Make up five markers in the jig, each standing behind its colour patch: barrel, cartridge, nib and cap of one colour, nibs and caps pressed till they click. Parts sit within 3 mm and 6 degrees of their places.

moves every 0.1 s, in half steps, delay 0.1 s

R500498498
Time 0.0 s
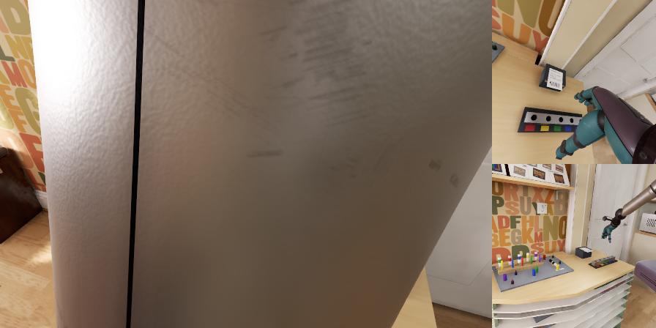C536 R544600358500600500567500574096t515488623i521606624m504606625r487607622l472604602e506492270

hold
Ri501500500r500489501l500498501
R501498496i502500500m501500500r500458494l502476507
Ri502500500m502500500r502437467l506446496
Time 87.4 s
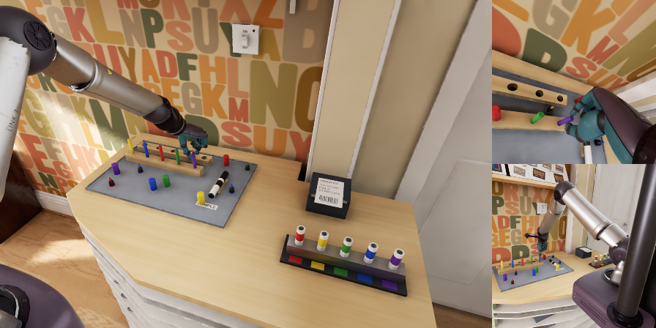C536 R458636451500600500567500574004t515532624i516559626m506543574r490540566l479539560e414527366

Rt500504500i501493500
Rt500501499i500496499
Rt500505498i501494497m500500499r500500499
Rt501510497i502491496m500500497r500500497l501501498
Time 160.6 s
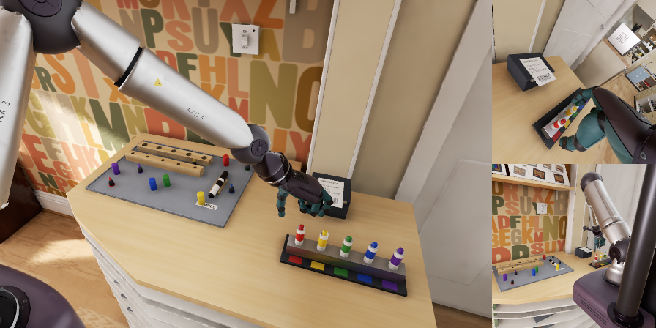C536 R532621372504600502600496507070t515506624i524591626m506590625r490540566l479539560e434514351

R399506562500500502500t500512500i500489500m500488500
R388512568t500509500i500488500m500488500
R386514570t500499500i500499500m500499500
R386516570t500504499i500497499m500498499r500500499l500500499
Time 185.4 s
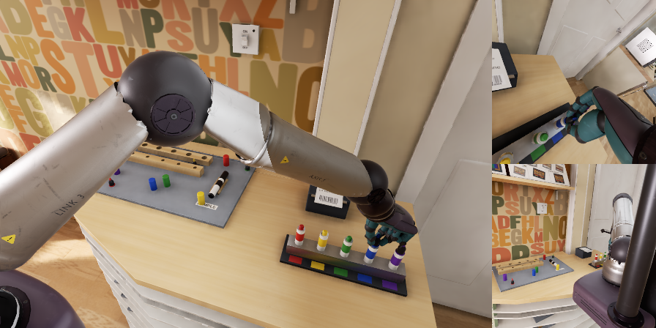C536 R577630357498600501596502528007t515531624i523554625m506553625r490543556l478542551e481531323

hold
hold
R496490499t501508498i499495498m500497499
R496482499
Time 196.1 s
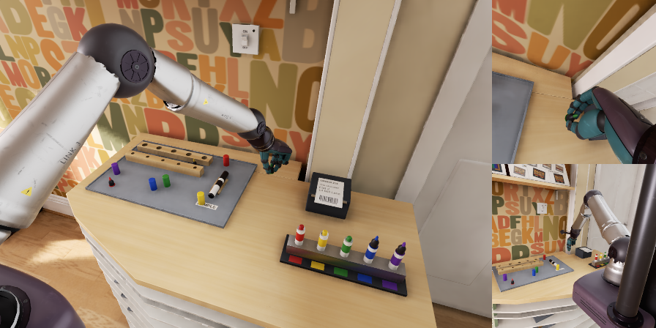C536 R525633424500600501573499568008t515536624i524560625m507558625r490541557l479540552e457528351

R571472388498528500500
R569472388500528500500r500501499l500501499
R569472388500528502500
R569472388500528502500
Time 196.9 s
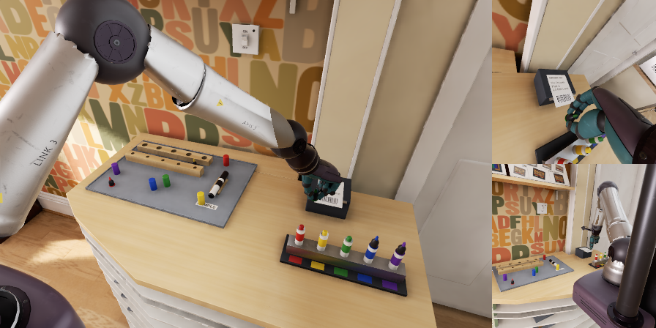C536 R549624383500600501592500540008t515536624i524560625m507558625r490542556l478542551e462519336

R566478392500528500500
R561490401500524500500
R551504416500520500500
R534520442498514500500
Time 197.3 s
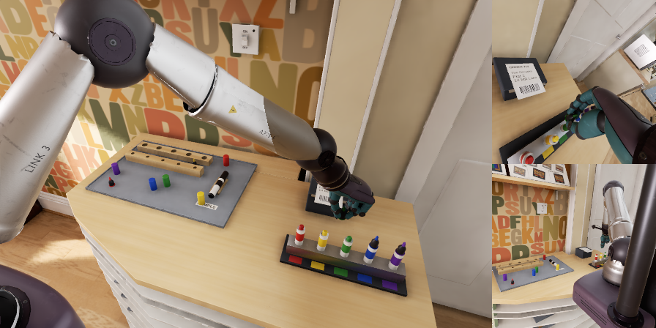C536 R559621367499600501597500526008t515536624i524560625m507558625r490542556l478542551e465518332

R520526466
R508524485500504498500
R501518492
hold
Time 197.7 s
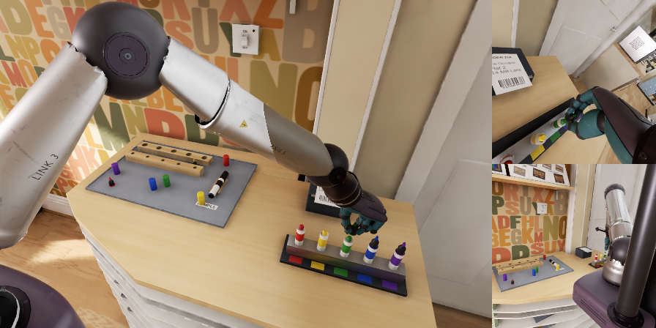C536 R563626361500600501598500521008t515536624i524560625m507558625r490542556l478542551e469521331

hold
R498500500
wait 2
R498498498
hold
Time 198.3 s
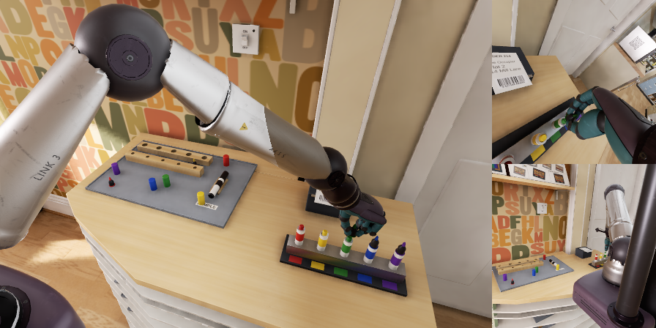C536 R563627361500600501598500521008t515536624i524560625m507558625r490542556l478542551e469522331

R496498498
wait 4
R496500499499500504500
R494502499499500506500
R494508499499500506500
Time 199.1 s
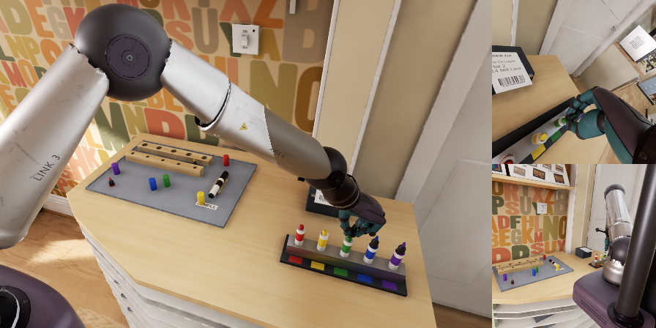C536 R563627361498600501598502521008t515536624i524560625m507558625r490542556l478542551e469522331

R496510499
R498512500
R498512498
R498510498
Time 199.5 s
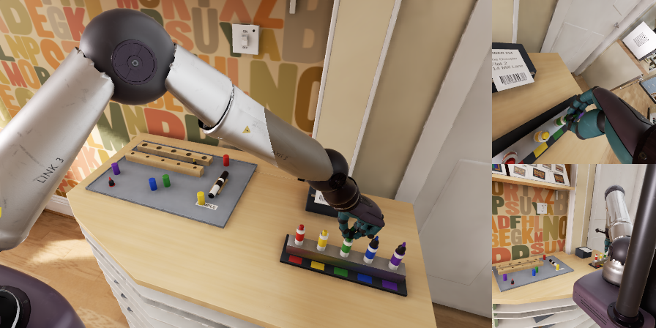C536 R563629361497600500598503521008t515536624i524560625m507558625r490542556l478542551e470523331

R498510498
R498510500
R498512500
R498512500
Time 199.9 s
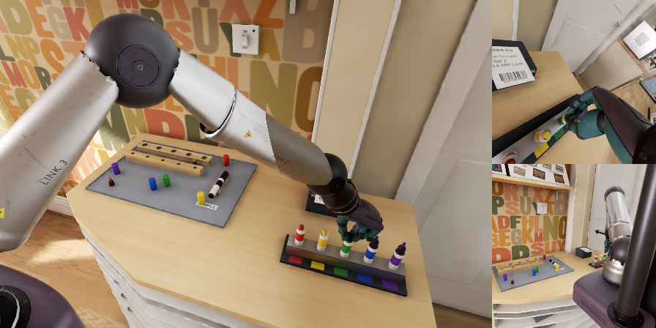C536 R563631361497600500598503521008t515536624i524560625m507558625r490542556l478542551e471524332

R498512498
R496514498t501510497r500501500
R498498500500500500500t501512496i499495499m499495499
R496496499t501513496
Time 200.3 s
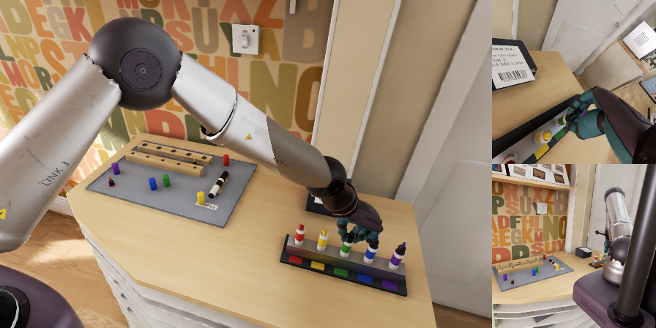C536 R563632361498600501598502521007t515536624i524560625m506558625r490543556l478542551e471525332

hold
Rm500495498
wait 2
R498496498t501510497
R498492498t500504498i500498499m500498499
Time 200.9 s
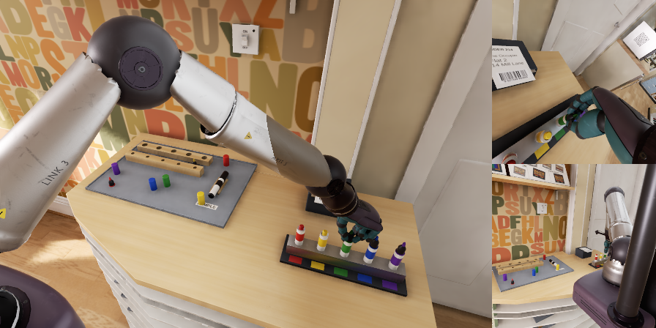C536 R563632361497600501598502521007t515537624i524560625m506558625r490543556l478542551e471525332

R498480498t500499500i500501500m500501500
R498464498t500498500i500503500m500503500
R498446498t500496500i500505500m500505500
R498436500t500487500i500513500m500513500r500498503l500499503
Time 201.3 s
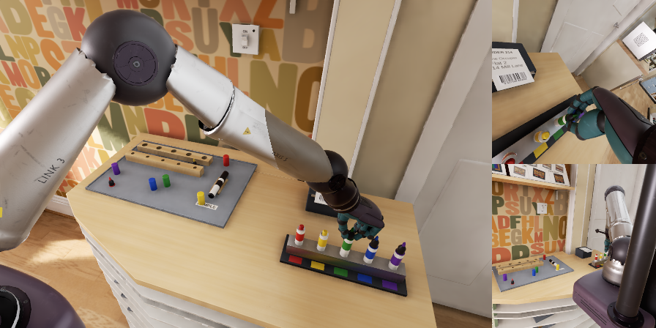C536 R563627361497600501598502521013t515534624i524563625m506561625r490543556l478542551e469522331

R496440499t500488500i500510500m500510500r500497504
R498452500t500492500i500504500r500498507l501498506
R498472498
Rr500500504l500500503
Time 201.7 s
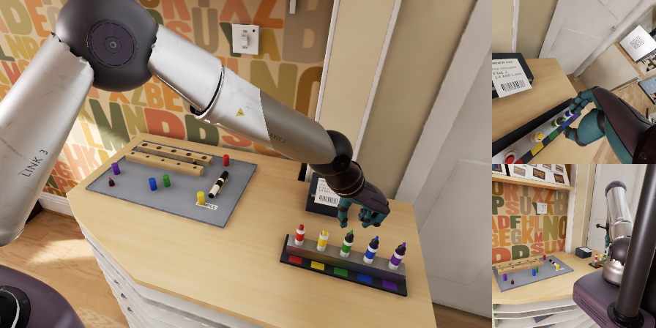C536 R563618361497600501598502521033t515523624i524571625m506571625r490540563l479539556e466518329

Rl500500502
Rr500500502l500500502
Rr500500502
hold
Rt500496501i499505502m500496498
Rt500486502i497517503m499483487
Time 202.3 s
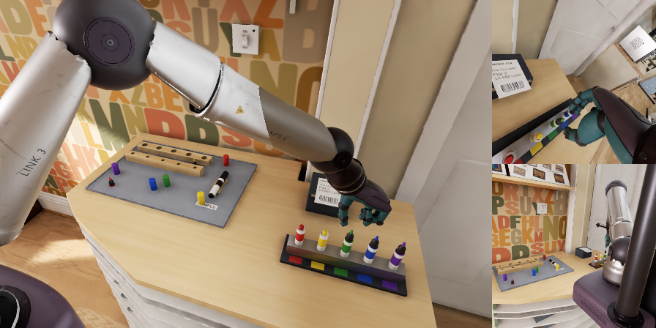C536 R563618361497600501598503521033t515523624i524571625m506571625r490540566l479539559e466518329

Rt500474500i496527500m499474469
Rt500471498i495527497m500478460
Rt500479497i494518496m501491469
Rm501499481
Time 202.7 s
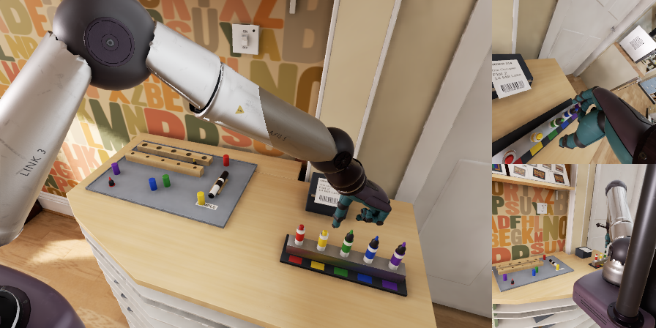C536 R563618361497600501598503521058t515499625i520598626m505545594r490540566l479539559e466518329

Ri497502499m501500491
hold
R496496499t500505501i499495501
R491486505t500511501i500488501
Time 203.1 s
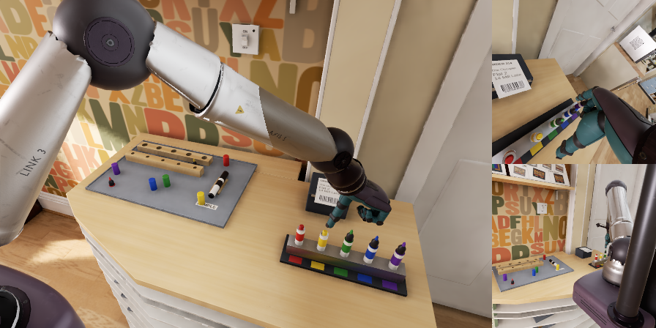C536 R563618361497600501598503521071t515488623i515605624m506543575r490540566l479539559e466518329

R484476512500502500500t500515501i500488501
R466476528500504500500t500512500i500491499
R448484544502506500500t500511500i500490500
R425498565502508500500t500512500i500488500
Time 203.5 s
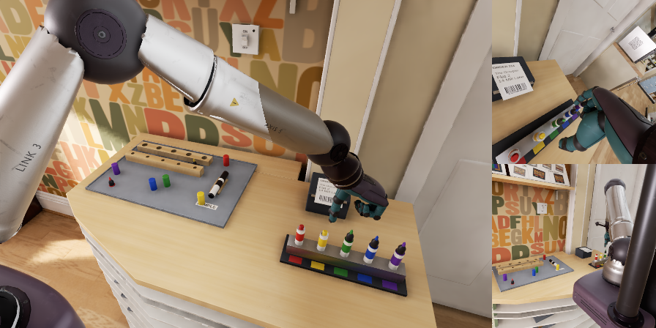C536 R560615363497600501598503520049t515503625i515591625m506543575r490540566l479539559e463516331

R411510577502510500500t500513500i500488500
R404516585502510498500t500511500i500489500
R402520584504510499500t500509500i500495500
R403520582504510499500t500501500i500495500
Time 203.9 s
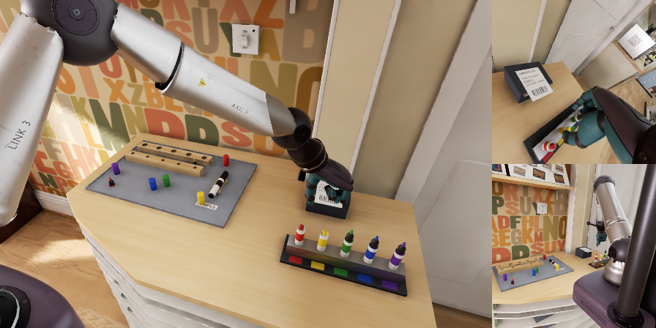C536 R544617378498600503599502514026t515519625i515575626m506543575r490540566l479539559e448515345

R402520584504510501500t500502500
R402520584502510500500i500496499m500500499
R402522584502512500500t501507499i501492499m500500498r500500498l500500499
R404520585502512498500t500502500i500497500m500501500r499500500l500499500
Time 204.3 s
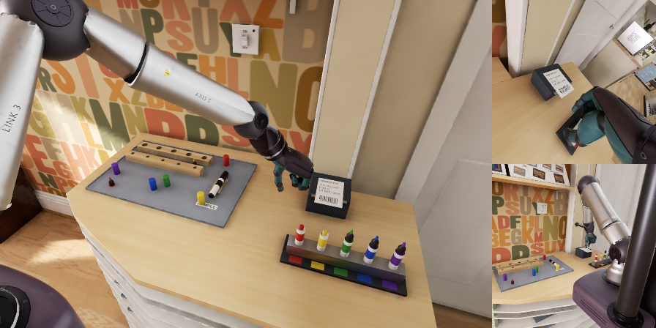C536 R529620392498600505600502508022t515521625i515572625m506543574r490540566l479539559e436518354

R404520585504510499500i500502501m500500501
R404520585504510499500r500500501
R404522585504510501500t500499500l501500501
R404522585504510501500
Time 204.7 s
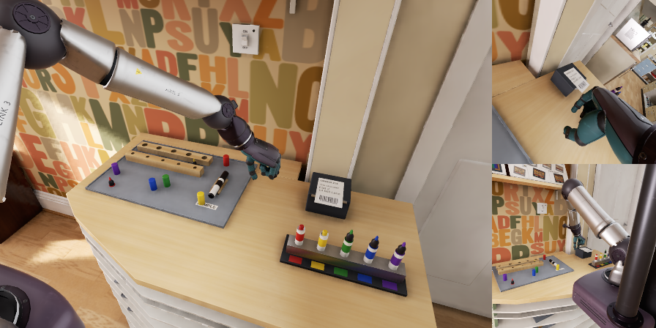C536 R512624408499600507600501502019t515523625i515571626m507543574r490540566l478539559e420524364

R404520585502510500500
R404520585502510498500
R404520585504510499500
R404522585504510499500
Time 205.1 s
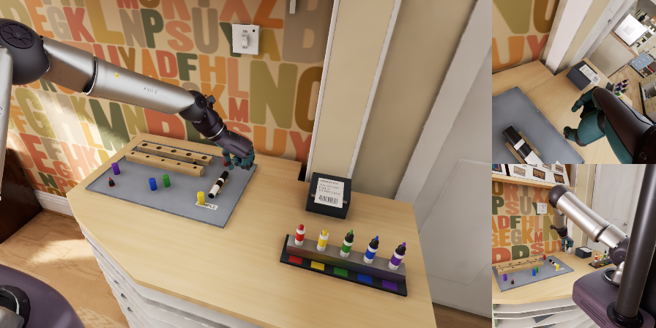C536 R493628426500600509600500494020t515523624i515572626m507543575r490540566l479539560e403536371

R405522583504510501500
R405522583504510501500
R407520583504510501500
R406520585504510501500
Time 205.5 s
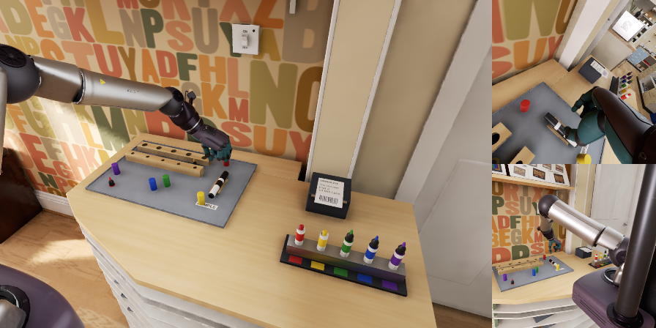C536 R476632442501599511599500488020t515523624i515572626m507543575r490540566l479539560e395546374

R407522583504510501500
R416524574504510501500
R430524562502508500500
R450526542502506500500
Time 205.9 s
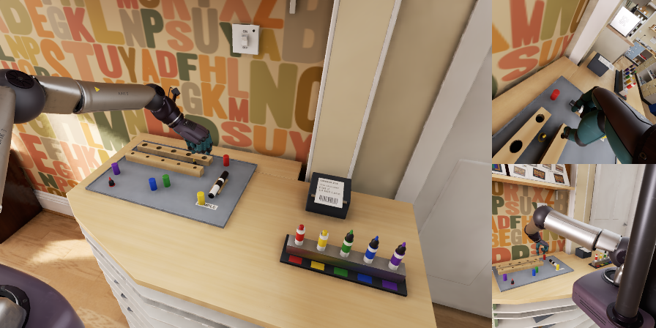C536 R462636455502599513598500482020t515523624i515572626m507543575r490540566l479539560e394555376

R468526526
R486522512
R496514503
R500508498
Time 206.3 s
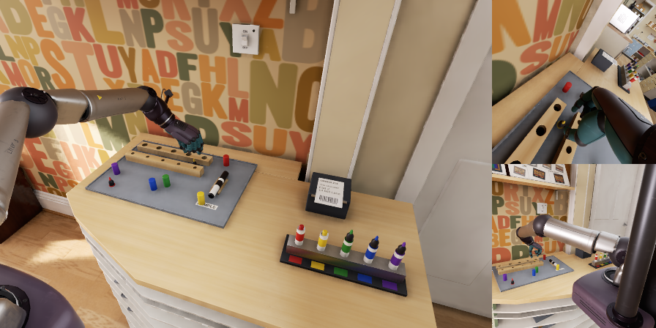C536 R455641462503599514598500479020t515523624i515572626m507543575r490540566l479539560e395563378

R500502498
hold
hold
hold
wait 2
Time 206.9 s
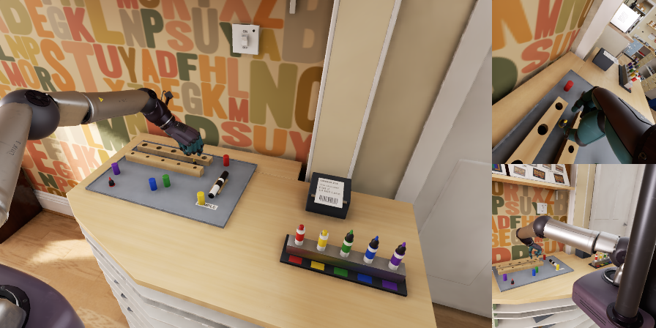C536 R454642462503599514598500480020t515523624i515572626m507543575r490540566l479539560e396564378

R504498497
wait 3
R500498498
hold
hold
R502508500
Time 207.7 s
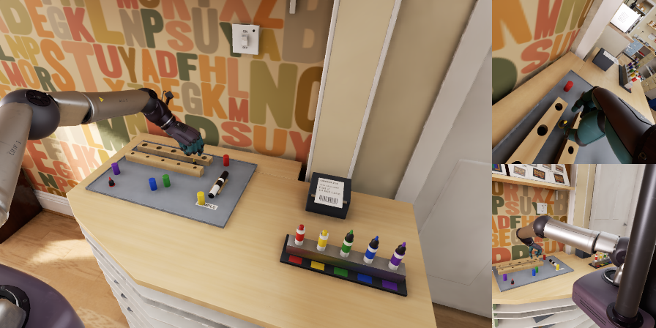C536 R455642462503599514598500480020t515523624i515572626m507543575r490540566l479539560e396564378

R502520502
R502536502
R502548500
R502546500
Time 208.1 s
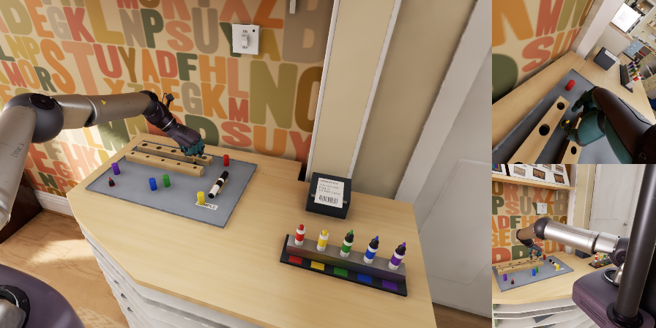C536 R455645463503599514598500480020t515523624i515572626m507543575r490540566l479539560e397567379

R502540498
R500524498
R501516496
hold
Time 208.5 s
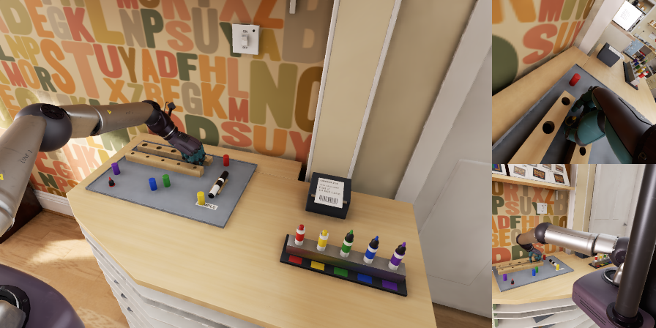C536 R455653463503599514598500479020t515523624i515572626m507543575r490540566l479539560e399573380

hold
hold
R501498494
R499498492
R499498492
